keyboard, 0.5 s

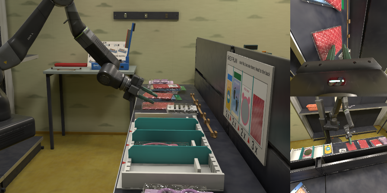R 37 307 1354, 89 46 0, 46 -89 0, 22. Base. Camera 342, 0 22 98, 100 0 0

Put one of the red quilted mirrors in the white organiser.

> d1 f3 w1
